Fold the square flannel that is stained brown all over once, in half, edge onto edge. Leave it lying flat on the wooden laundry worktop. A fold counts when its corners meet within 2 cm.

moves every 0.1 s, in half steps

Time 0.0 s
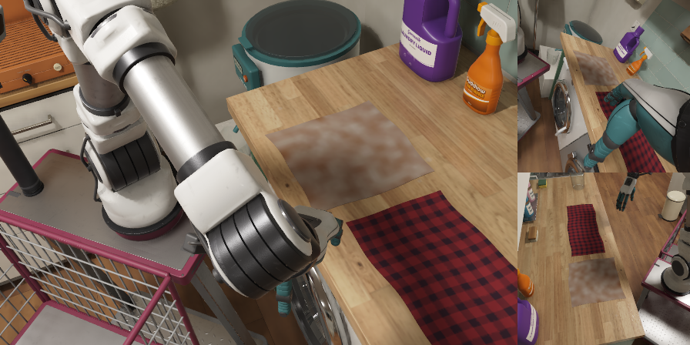C545 R498642342500600500541500591096t515488623i521606624m504606625r487607622e440560389

R496498499
R498498502
R499498506t500501500i500499500m500499500r500499500
R500498514500498500500
R500498524500496500500i500499500m500498500r500498500
R502500537500496500500m500499500r500499500
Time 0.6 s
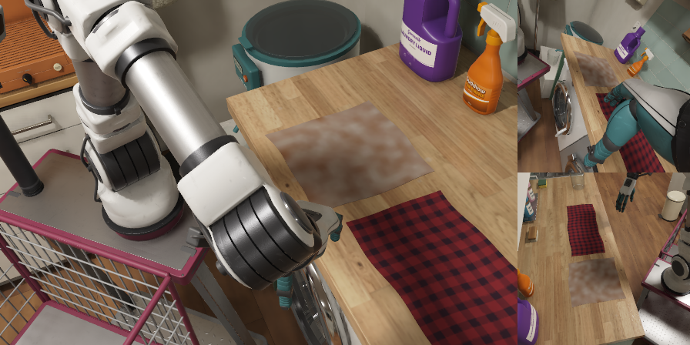C545 R499642345500600500539500592096t515489623i521604624m504605625r487605622e440559391

R502500547500494500500t500502501i500498501m500498500r500498500
R502500555500492498500
R505502564500492498500t500503501i500498501
R507504572500492500500t500506501i500497501r500498500
R508502581500490500500t500510502i500495501m500498500r500496500
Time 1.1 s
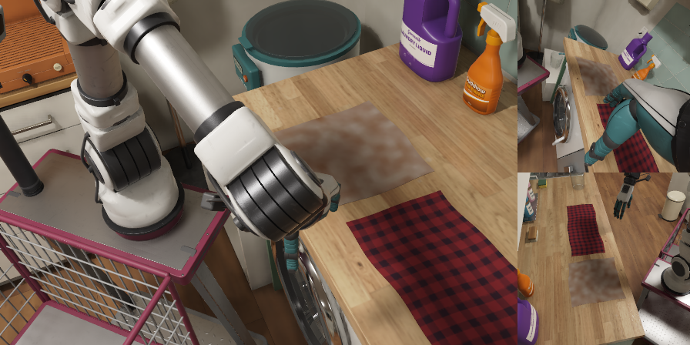C545 R501644360500600499534500594095t515493624i521602626m504603625r488603622e437556399

R507502587500488500500t500503501i500499500m500499500
R508506591502488500500t500513501i500494501m500494500r500496500
R509508597502486500500t500499499i500498499r500497500
R510510601500486500500t500498499i500499500m500499500r500496500
R512510606500484498500t500507500i500494500m500496500r500497500
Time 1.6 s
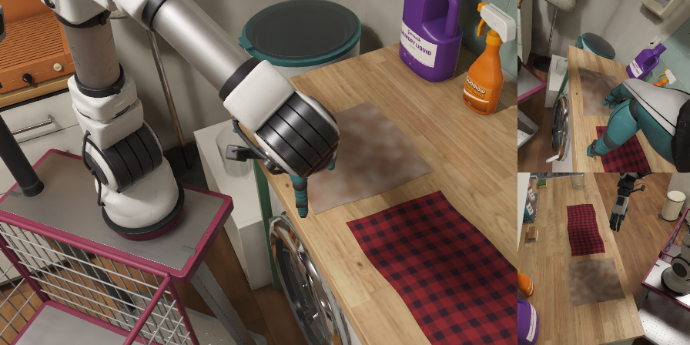C545 R504646385500600499523501597082t515500625i521596626m504598625r488597622e434554410

R512512604502484498500t500501499i500497499m500495500r500496500
R510514601502484500500i500498499r500496500
R510516605500484500500t500496499m500499500r500496500
R510518605500484498500t500512500i500493501m500495500r500496500
R509520599502484498500t500504500i500494500r500496500
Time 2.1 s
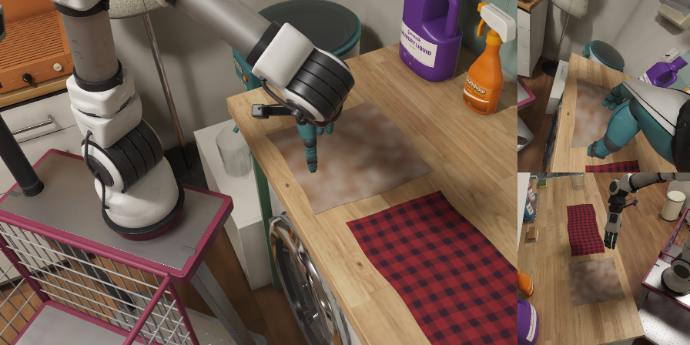C545 R507650412500600499509501600073t515504625i521592626m504593625r488591622e432553416

R509522597502484500500t500503500m500495500r500495500
R509522595500482500500t500500499i500497499m500495500r500495500
R506522590500482498500t500503500i500496500m500495500r500495500
R507522585502484498500i500495500m500495500r500496500
R508524581502484498500t500505500i500495500m500495500r500496500e532506491
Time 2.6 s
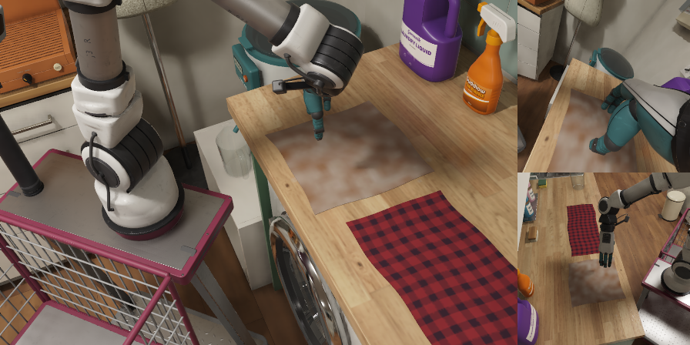C545 R510657436500600500493500600058t515510625i521583625m504584625r488583622e437553418

R507526574502484500500t500506500m500498500r500495500
R506526568500484500500t501518497i500490499m500495499
R505524564500486498500t500505500i500496500m500498500r500496500
R504524558500486498500t501514498i500490499m500493499
R503524551502486498500t499495501i500501501m500497501
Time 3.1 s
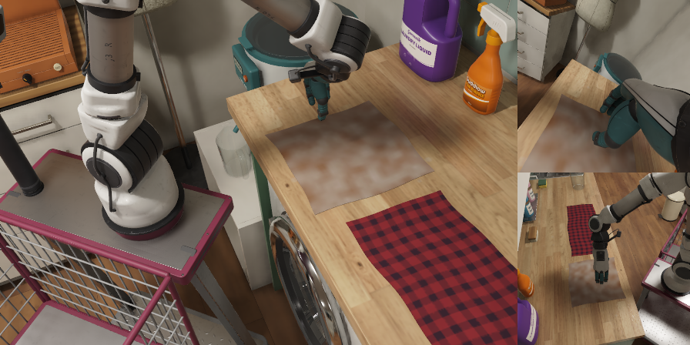C545 R513665454500600499480501598038t516523624i521574625m504578625r488577622e446556417

R502522545502488500500
R503520539500490500500t499492501
R502520535500490500500i500502500
R502518533500490498500
R502516525500492498500
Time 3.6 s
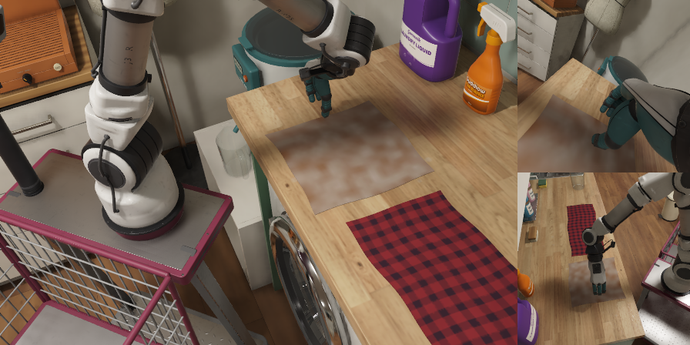C545 R514671464500600500470500595043t515518624i521576626m504576626r488577622e456559417

R500514522500492498500
R499512516502494500500
R498508514502496500500
R498504510500496500500
R499502506
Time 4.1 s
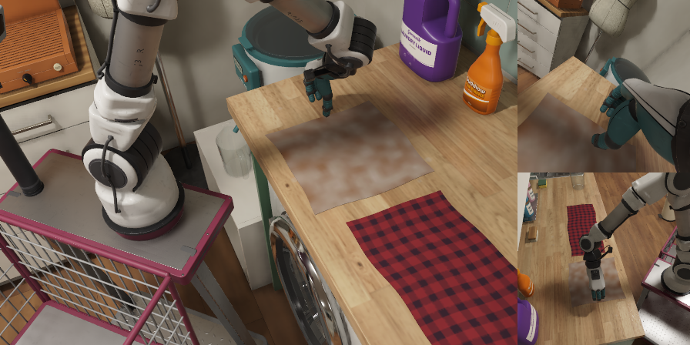C545 R515674469500600500465500594043t515518624i521576626m504576626r488577622e460561417

hold
hold
hold
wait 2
R494494497
hold
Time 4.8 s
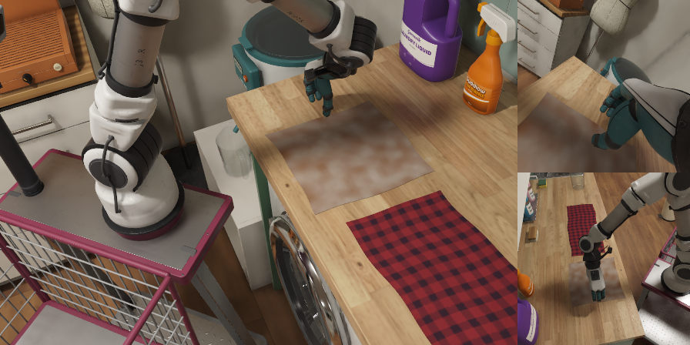C545 R515674469500600500465500594043t515518624i521576626m504576626r488577622e461561417

hold
hold
R498504498t500501500i500499500m500499500r500498500
R500512498t501506499i500497499m500498499
R503520496t500501500i500499500m500499500
R503524494t501505500i500497500m500498500
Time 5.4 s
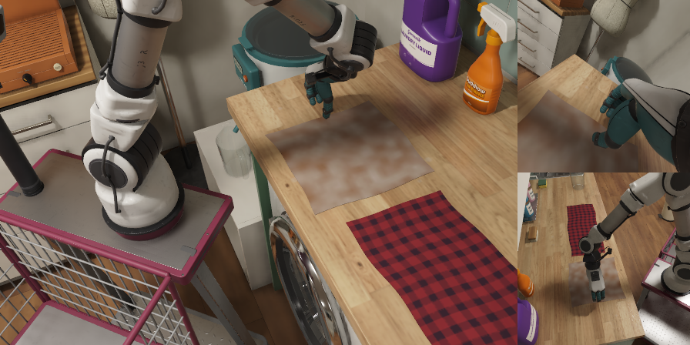C545 R515677468500600500465500594038t515521624i521574625m504575625r488575622e463562417

R501526492t500498500i500500501m500499500
R501526494
R501522496i500501500
R500520498
R498516498
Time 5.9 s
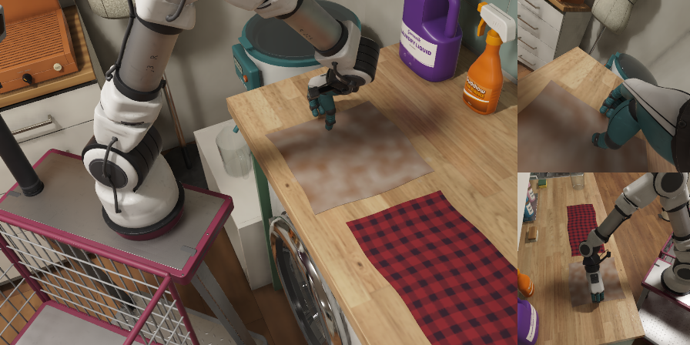C545 R516684467500600500465500594040t515519624i521574626m504574625r488575622e468565415

R498512500
R498506500
R498504500
hold
hold
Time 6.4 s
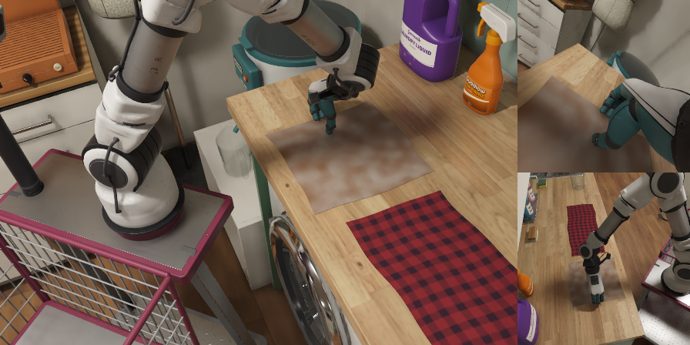C545 R516686467500600500465500594040t515519624i521574625m504574625r488575622e470566415

hold
R498500498
Rm500501500
R496502499
R496504499i500499500
hold
Rm500501501
Rt500501501i501500500
hold
Rt500500501r500496500
Rt501511498i500494499m500497499r500493500
Rt502521495i499488498m500494499
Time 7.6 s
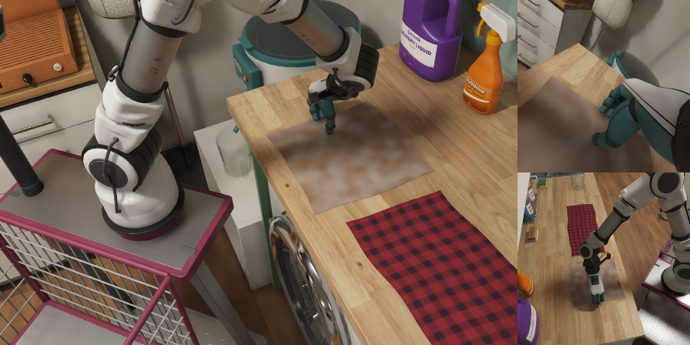C545 R516687467500600500465500594038t515520625i521573625m504573625r488572622e470566415

Rt502524493i499486497m500493498
Rt501513497i500491499m500495500r500497500
Rt500501500i500497500r500495500
Rt499494503i500501501m500499501
Rt499493503i500503501m500500501
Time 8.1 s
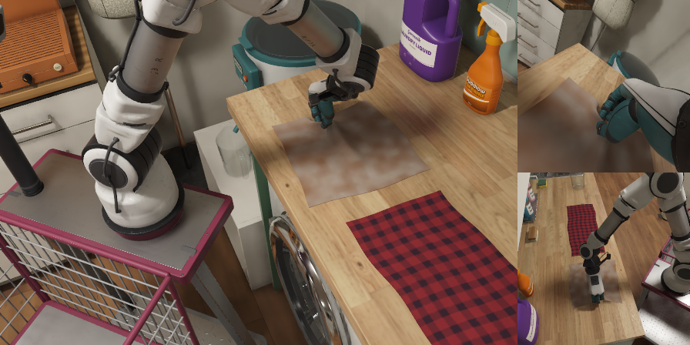C545 R516687467500600500465500594009t516538621i521561623m504565623r488564622e470566415

Rt499491503i500505502m500502502r500502500
Rt499489502i500508502m500504502r500506500
Rt499489502i500508502r500506500
Rt500490501i501508501m500505501
Rt500492501i501507501m500505501
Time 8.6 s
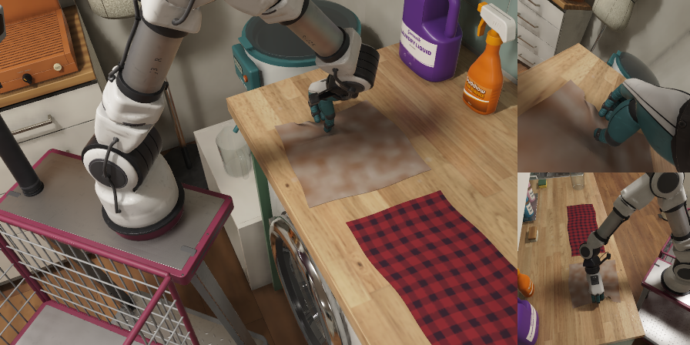C545 R516687467500600500465500594025t515527624i521566625m504568625r488570622e470566415

Rt500493501i501507501
Rm499503501
Rt500503500i500501500m499500500r500495500
Rt501515497i500493499m500496499
Rt502525493i499487497m500493499
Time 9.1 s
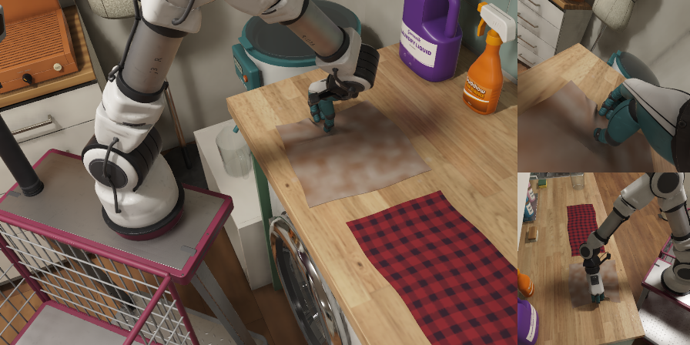C545 R516687467500600500465500594019t516532623i521565624m504568624r488566622e470566415

Rt502526491i499485496m501492498r500498500
Rt501514495i500491498r500497500
Rt500499501i500498500m500498500r500496500
Rt499495503i500500501m500499501r500496500
Rt499492503i500502501m500500501r500499500
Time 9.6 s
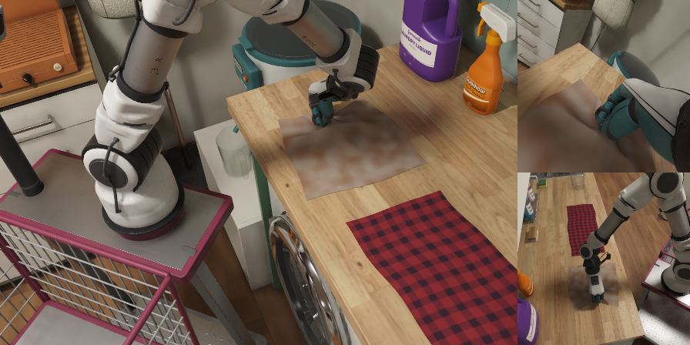C545 R516687467500600500465500594000t516545620i520556623m504562623r488561622e470566415

Rt499486505i501507502m500504502r500501500
Rt499484505i501508503m500502502r500503500
Rt499491503i501505502m500499502r499500500
Rt500505499i500499500m500500501r500497500
Rt501518494i499492498m500497499r500496500
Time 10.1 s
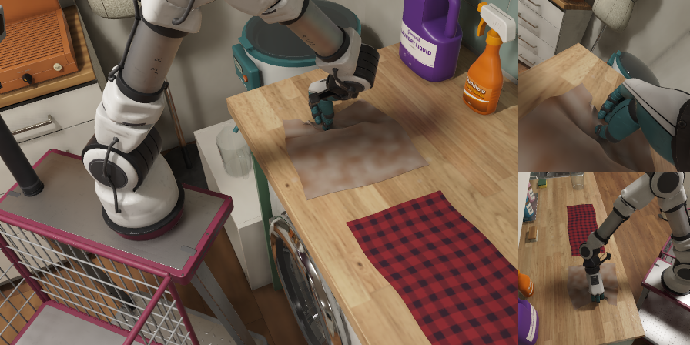C545 R516687467500600500465500594009t516536623i521559624m504562624r487561622e470566415

Rt502523492i499490497m500496498r500497500
Rt502514495i500493498r500498500
Rt502511495i500494497m500496499r500498500
Rt502511495i500492497m500496499
Rt502514493i499490496m500495499r500498500
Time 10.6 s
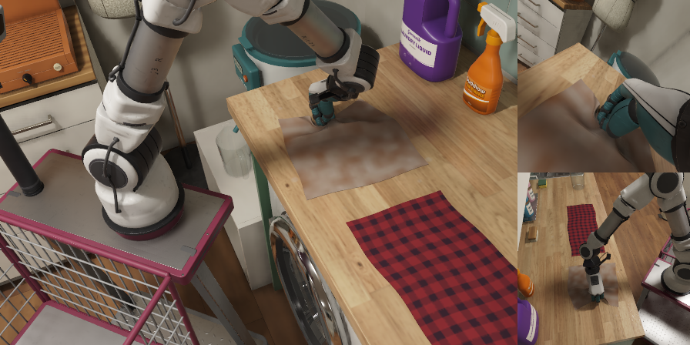C545 R516687467500600500465500594000t515549619i521555623m504558623r488557622e470566415

Rt504521489i499485494m500493498
Rt505524485i499482492m500492497
Rt506526483i499480490m500491496r500498500
Rt507527482i500479490
Ri502478490
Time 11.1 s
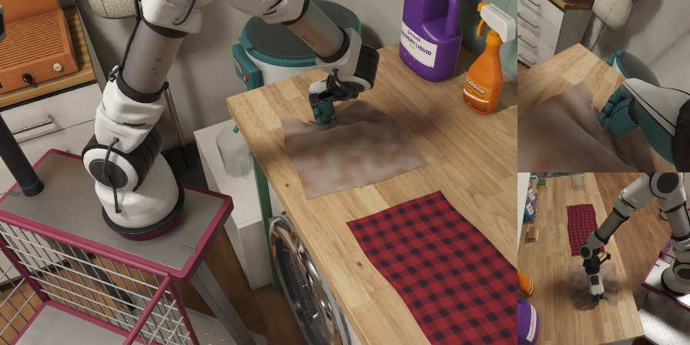C545 R516687467500600500465500594000t513551619i519555624m503556623r488555622e470566415

Rm501491496r500499500
Rt507528482r500499500
Ri499479489m501490496
Rr500499500
R496498497r500499500
R496494497t507529481i499478489
R496488497
R498480498
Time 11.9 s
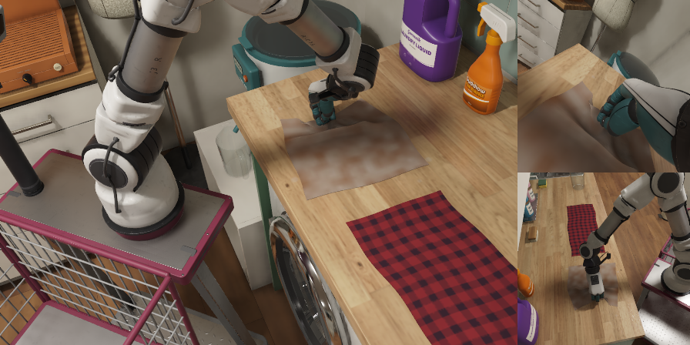C545 R516686467500600500465500594000t513553619i520554624m503554623r488553622e469566415

R498476498r500499500
R499472496i499478489m501492497
R499472494t502491506i501499502m501500503r500495500
R499470492i500498501m501499502r500495500
R499470492i500495500m501497501r500499500
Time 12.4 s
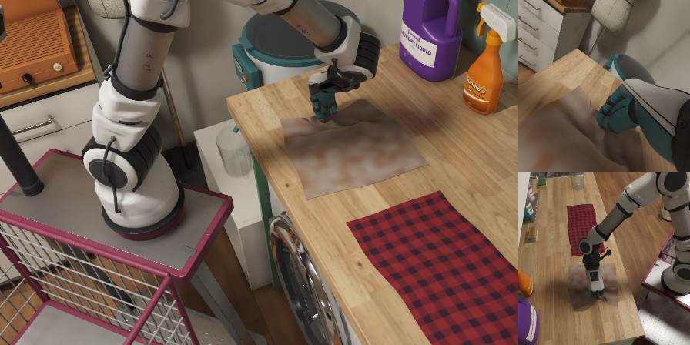C545 R516680466500600500465500594000t514549623i522556627m504554625r487549622e465563416

R502470490t502507497i499490496m500497498
R502468486t504524487i498481492m501492496
R503468484t507536476i497474486m501488493r500501500
R502472486t508536475i497473485m501487493
R502476486t508534476
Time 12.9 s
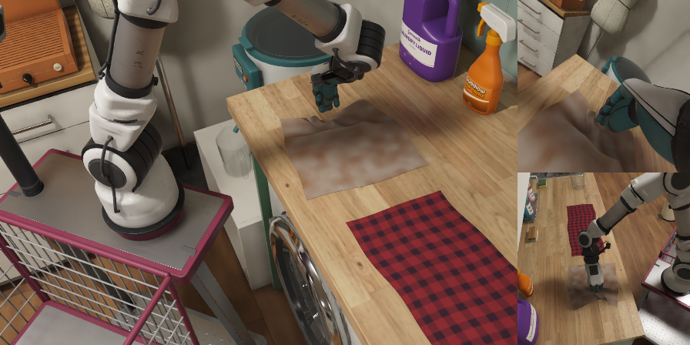C545 R517673463500600500465500594000t513552621i522552625m503553625r487550622e461561416

R502478486t508533477i497475486
R502482488t508526481i497480489m503490495
hold
R498494498
Rm503492495
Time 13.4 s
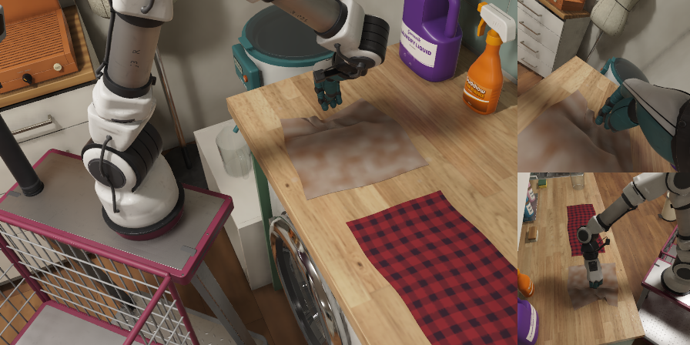C545 R518670461500600500465500594000t513559618i522547623m502549623r487550622e459560416

hold
Rt506521485i497484491m501495497
Rt504516490i498489495m500492494r500500499
Rt501490504i499512504m501486481r502492491
Rt498459510i497539506m504489467r503484472
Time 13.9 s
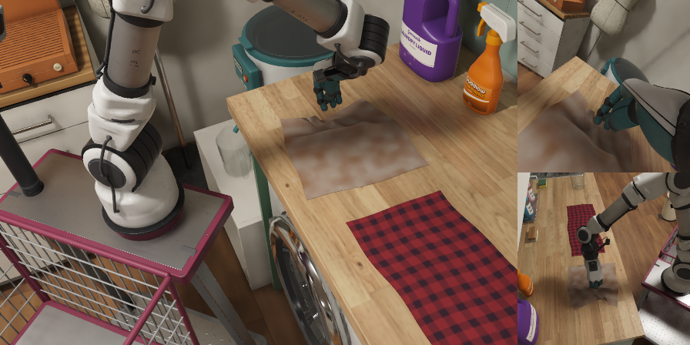C545 R518670461500600500465500594000t514560617i524548624m504543617r488548619e459560416

Rt499436508i493553501m502498460r502488455
Rt498440507i495542499m501502468r501498459
Rt499462499i495521495m500504483
Rt501479496i497513496
Rm500502498r500502497
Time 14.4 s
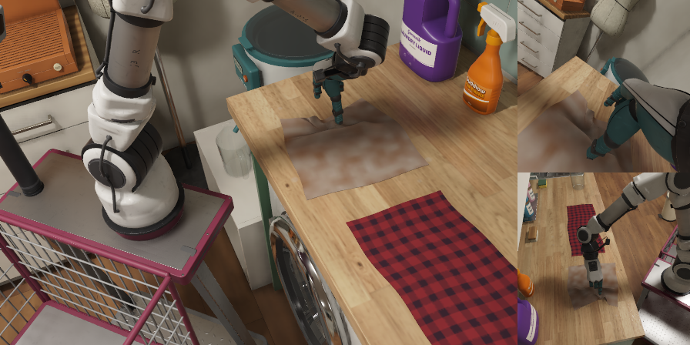C545 R518670461500600500465500594059t515496625i516598626m506542576r491538569e459560416

Rr500502497
hold
Rm500500499
Rt500501500i499502499
R496498501498500498500
R493498505494500497500t500505501i500499500
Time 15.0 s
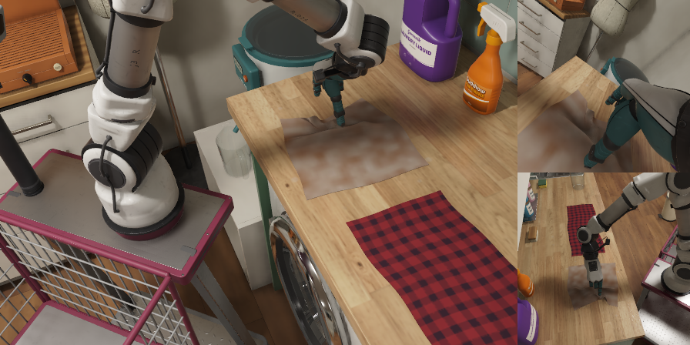C545 R518670461501600500465501594068t515489623i515601625m506543574r490540566e459560416

R492496509491500496500t500504501
R490498510489500496500t500508501i500497500
R487502514485500493500i500500499
R485506516481500493500t500512500i500494499
R484508520479500492500t500505500
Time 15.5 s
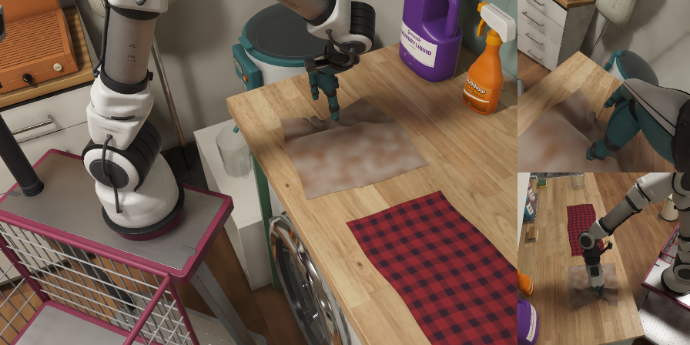C545 R516671464505599488465513593054t515500625i515593627m506543574r490540566e456559420

R484512520477500490500t500511500
R482516521477500490500t500511500i500493499
R482520521477500490500t500511500i500490500
R482522519477500492500t500510500i500489500
R483522517479500492500t500499500i500499500
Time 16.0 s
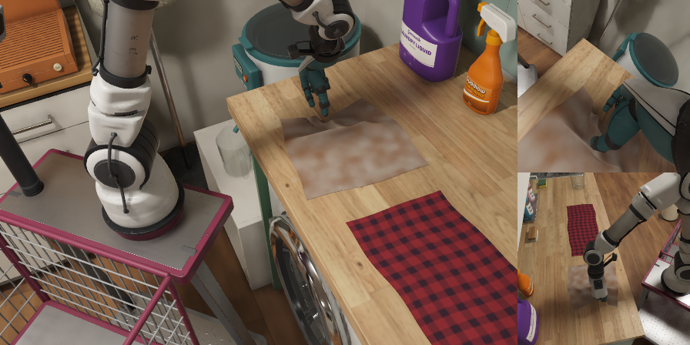C545 R513676469512594468467534588032t515515625i515580626m506543574r490540566e454558427

R485522518481500493500t501511499i501489499m500500499r500500499
R487518516483500493500t500502500i500495500m499500500r499500500
R489516514485500493500t500503500
R490510510489500494500t500511498i500488498m500500499r500500499
R491506505t499500500i499500500m500500501r500500501
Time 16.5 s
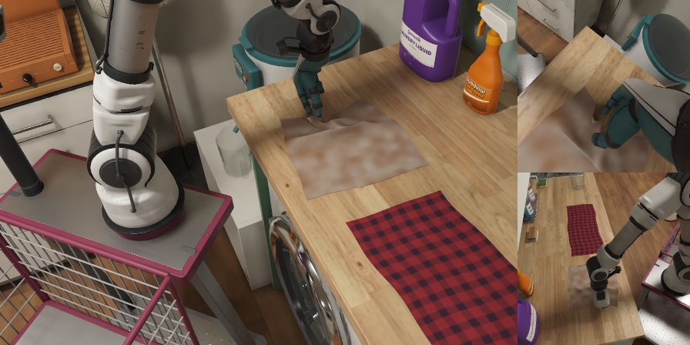C545 R511681472517587455469549582021t515522624i516572625m506543574r490540566e455559433

R494502501496500497500t500498500
Rr500500501
hold
hold
R499498494
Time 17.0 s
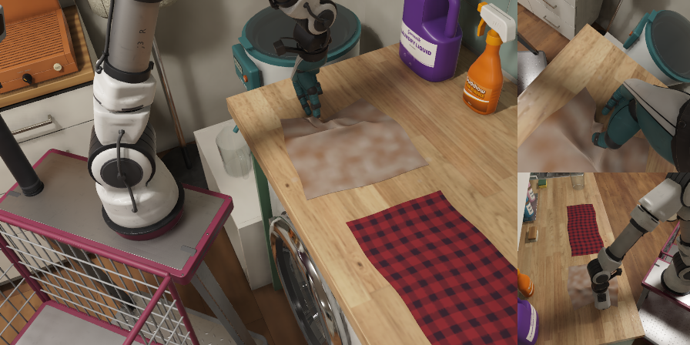C545 R510682472518586453470550581023t515520624i515574626m506543575r490540566e455559434

R502500490
R502500486
R503500484t500501500i500498500
R503500484t500505499i501494499m500500498r500500499
R503502484t500504500i500496500m500500499
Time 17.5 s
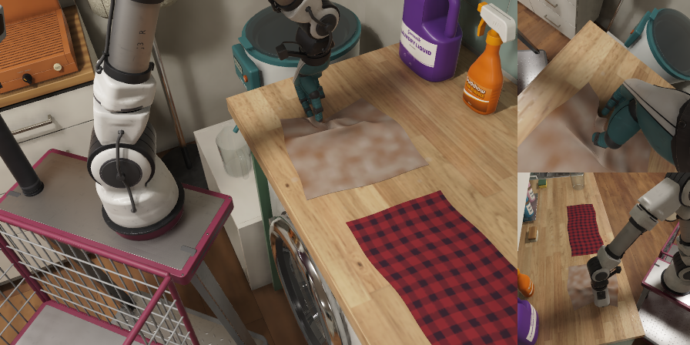C545 R511683469518587453470550581021t515521624i515572625m506543574r490540566e456559433

R502502486t500504500i500496499
R502500486i500498500m500500501
R502500490i500497500
R501500492t500504499i500494499m500501498r500500498
Rt500501500i499500500m500501500r500500501
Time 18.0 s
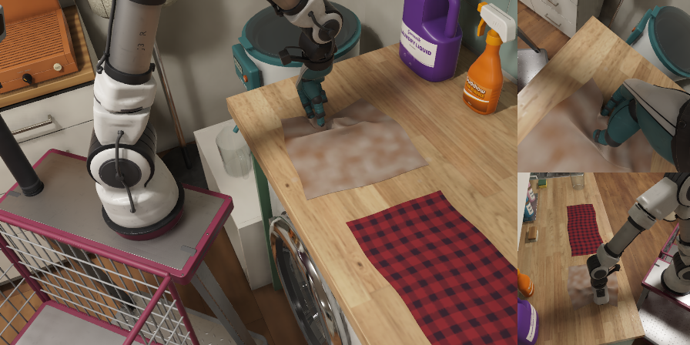C545 R513684467518587453470550581014t515526624i516567625m506543573r490540565e457559432

R498498498t500505499i500496499m500500499r500500499
Rt500502501i500498501m500500502r500500501
R496500499r500500501
Rt500502501i500497501
R496498501t499504500i500495500
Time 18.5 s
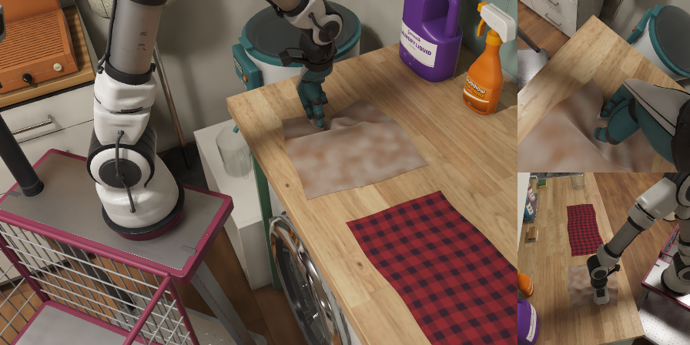C545 R512684467518586453470550581009t515529624i515564626m506543574r490540566e457559432

R497498504t499505500
R495498503t500504499i501495499m500500499r500500499
R495498503t500504500i500497500m501500500r500500499
Rt500503499i500496499m500500499
R498498502t500502500i500499500m500500501r500500501
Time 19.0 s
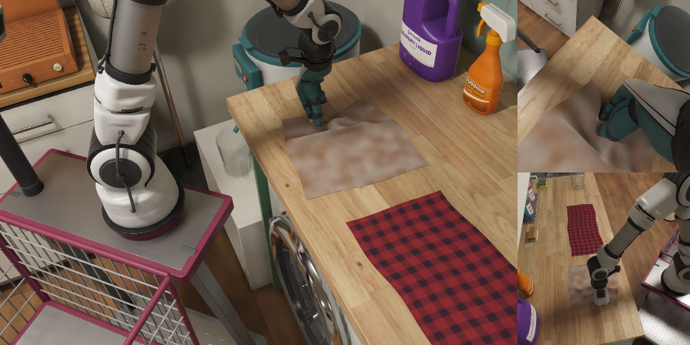C545 R512685468518586453470550581000t515536624i516557625m507544574r490540565e457559433

Rt500502499i500497499m499500500r500500501
Rt500498500i500501500
Rt500502499i500497499m500500499r500500499
Rt501506498i501494498m500500497r500500497
Rt500500501i500501501m500500501r501500500
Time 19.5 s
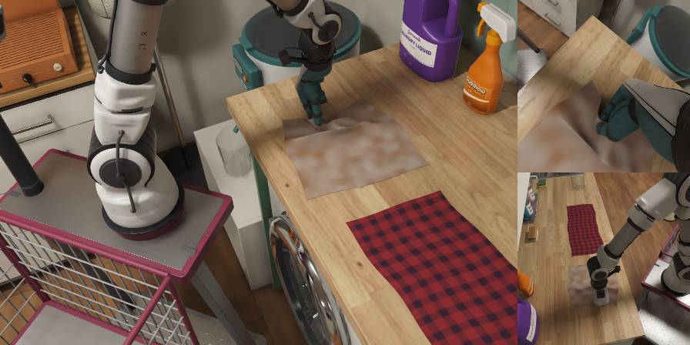C545 R512685468518586453470550581000t515538623i517554624m506544572r490540564e457560433

Rt500498501i500502501m500500501r500500501
Rt500503499i500497499m500500499r500500499
Rt501507498i501492497m500500497r500500497
Rt500500501i500501501m500500501r500500501
Rt500500501i500501500m500500502r500500502
Rt500505498i501495498m500500499r500501500
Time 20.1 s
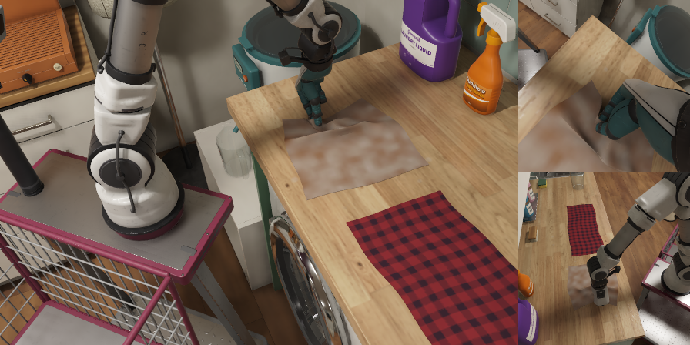C545 R512685468518586453470550581000t515538624i516555625m506543573r490540565e457560433

Rt500507497i501492497m500500497r500500497
Rr500500497
Rm500500497r500500497
Ri501494498m500500497r500500497
Rt501507498m500500497
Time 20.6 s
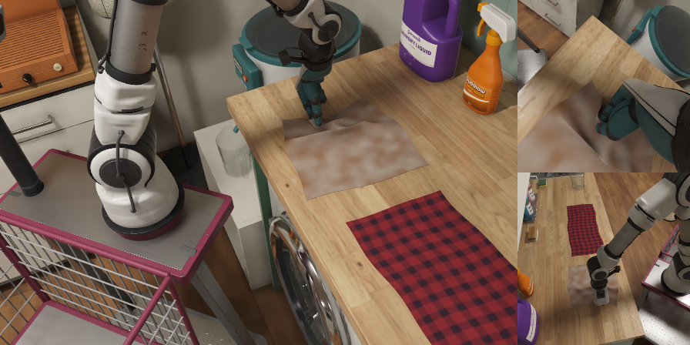C545 R512685468518587453470550581000t515538623i517553624m506544569r490541561e457560433

Rm500500497r500500497
Rm500500497
Rm500500497r500501497
Rm500500497
hold
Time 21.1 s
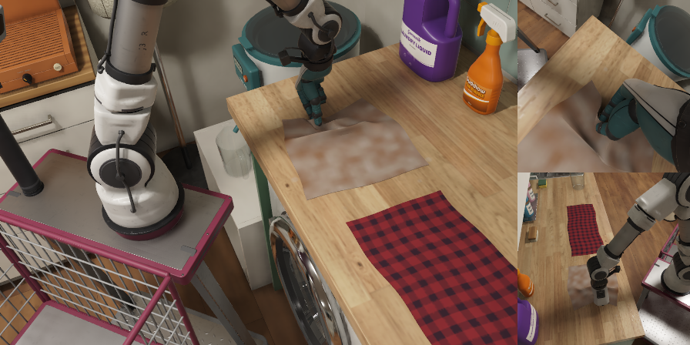C545 R512685468518587453470550581000t515538624i517553625m506544565r490541557e457560433

Rm500501498r499501499
R496494499
R496492499r500502499
R498488500
R498484498502500502500
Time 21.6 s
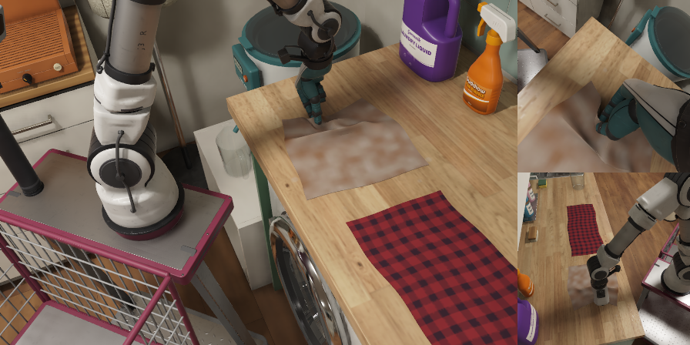C545 R512683468518587453470550581000t515538624i517553625m506545563r490544555e457559433

R499478496506500503500
R499474496508500503500
R499472494510500502500
R499470494511500504500
R500468490513500504500
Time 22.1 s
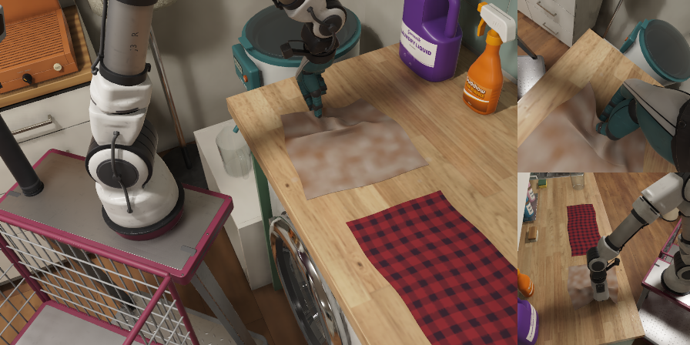C545 R512677467515591461468542585000t515538624i517553625m506545563r490544555e453558430

R502464488513500506500
R502464486513500504500
R502466486513500504500
R503466484515500507500
R505466483515500507500
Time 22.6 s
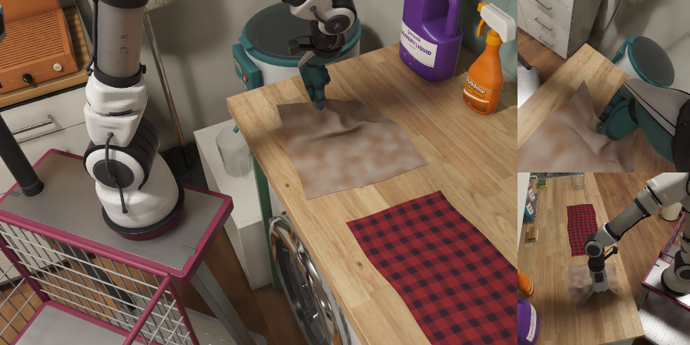C545 R513669464511596472466530589000t515538624i517553625m506545563r490544555e449556426

R506468479513500504500
R506470479513500504500
R505472481513500504500
R504478480511500504500
R503482484508500503500
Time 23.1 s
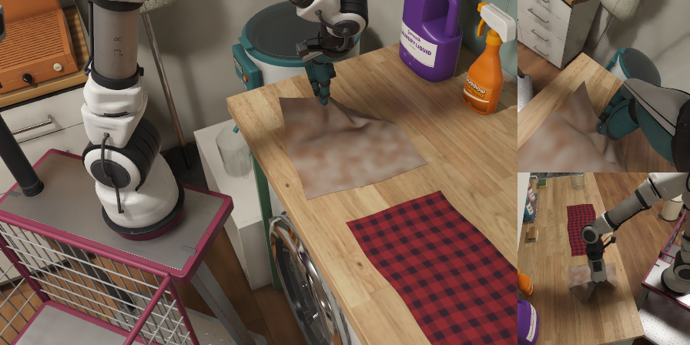C545 R515663459507598483465518592000t515538624i517553625m506545563r490544555e447556423

R502486488506500503500
R499490492504500503500
hold
hold
hold
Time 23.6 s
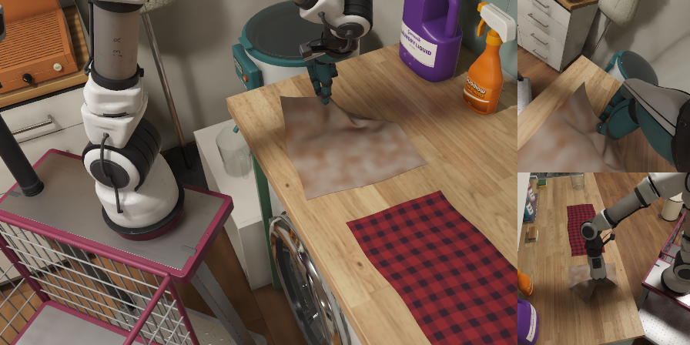C545 R515662458506599485465516592000t515538624i517553625m506545563r490544555e448556422

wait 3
R499494496502500500500
R501488492504500501500
R503484484508500501500e505502485
R504480478511500504500
R507482471515500507500
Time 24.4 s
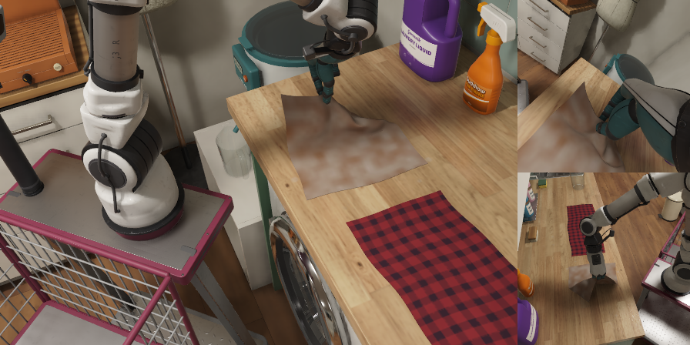C545 R516660456504599490465511593000t515538624i517553625m506545563r490544555e448556419

R508482467515500507500
R509486463515500505500
R509488459517500505500
R512494457517500507500
R512500457517500507500
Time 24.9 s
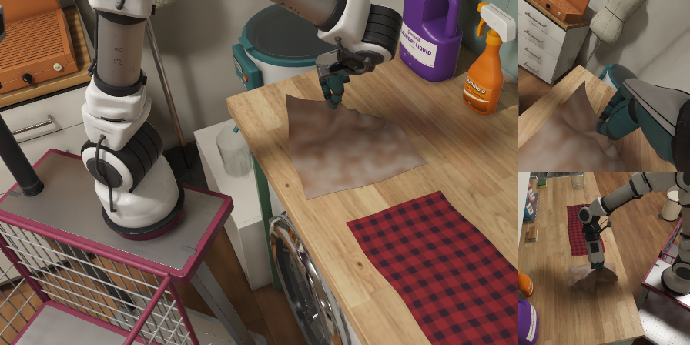C545 R519657447499600505465495593000t515538624i517553625m506545563r490544555e452558414

R510506457519500507500
R510510457519500507500
R511516459519500507500
R508518465517500507500
R508520467515500507500
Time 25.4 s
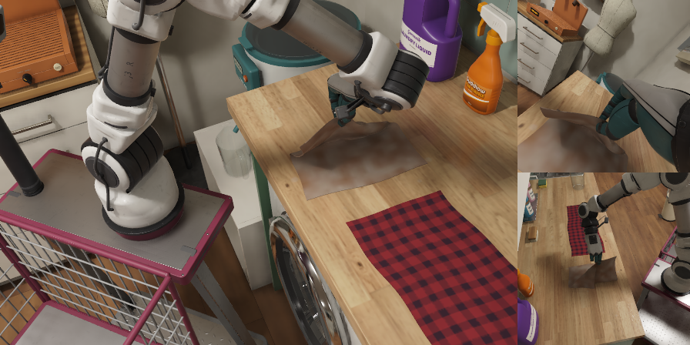C545 R522661438492597521465477591000t515538624i517553625m506545563r490544555e461563405

R507520471513500504500
R507520475511500504500
R504518478509500504500
R501512484508500503500
R500508490506500501500
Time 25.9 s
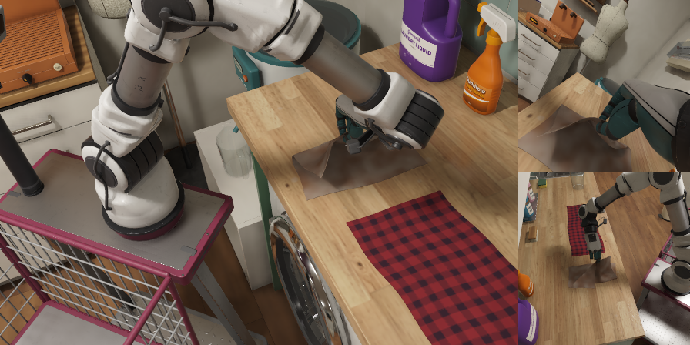C545 R524666432488594531467467588000t515538624i517553625m506545563r490544555e468568398

hold
R498500498
hold
hold
hold
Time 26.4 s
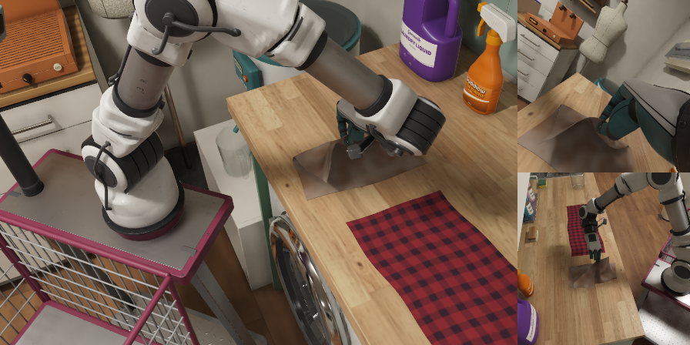C545 R524667432489594532467466588000t515538624i517553625m506545563r490544555e468569397

hold
hold
hold
hold
hold
